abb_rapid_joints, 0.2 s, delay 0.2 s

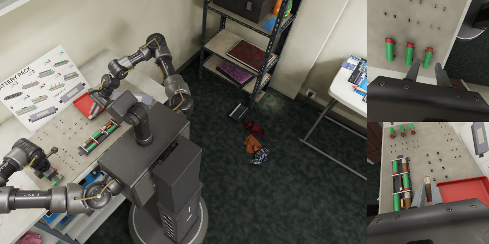R joints 99 38 -106 114 -32 3 81, 518 -55 948, 14 70 -70, 99 -9 11, 16. L joints 119 47 -119 132 -71 9 80, 410 306 925, 0 0 -100, -100 3 0, 38. Torso joints 671. Base. Camera -391 322 2172, 33 -43 -84, -79 -61 0
T_ROB_R: MoveAbsJ [98.9,37.5,-106.1,114.3,-31.5,3.2,80.6], vmax, fine, tool0;
T_ROB_R: g_MoveTo 16.4;
T_ROB_L: MoveAbsJ [118.7,46.6,-119.4,131.7,-71.3,9.3,79.9], vmax, fine, tool0;
T_ROB_L: g_MoveTo 38.0;
Set_torso [671.0];
Set_base [0.0,0.0,0.0];

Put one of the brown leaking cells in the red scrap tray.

T_ROB_R: MoveAbsJ [96.7,36.2,-106.5,97.7,-33.2,18.4,76.1], vmax, fine, tool0;
T_ROB_R: g_MoveTo 12.4;
T_ROB_L: MoveAbsJ [118.8,46.7,-119.4,131.8,-71.3,9.3,79.9], vmax, fine, tool0;
Set_base [0.2,0.0,0.0];
